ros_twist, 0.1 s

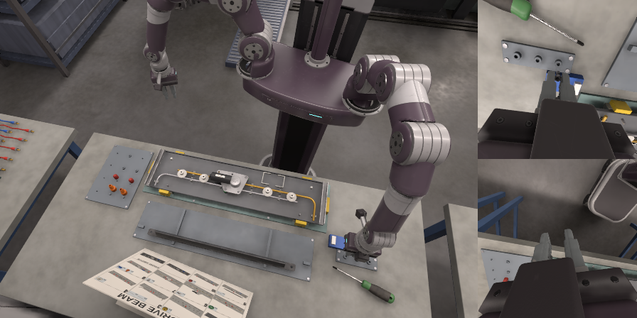R 169 -526 163, -1 1 -100, -59 81 1, 24. L 448 342 67, 0 1 -100, 21 -98 -1, 10. Base. Camera 768 104 1015, -44 -23 -87, -43 90 -2

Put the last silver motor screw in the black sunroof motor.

right_twist: {linear: {x: 0.000, y: 0.000, z: 0.000}, angular: {x: 0.00, y: 0.00, z: 0.00}}
right_gripper: {position: 0.024}
left_twist: {linear: {x: -0.018, y: -0.102, z: 0.186}, angular: {x: 0.00, y: 0.00, z: 0.00}}
left_gripper: {position: 0.000}
cmd_vel: {linear: {x: 0.000, y: 0.000}, angular: {z: 0.00}}
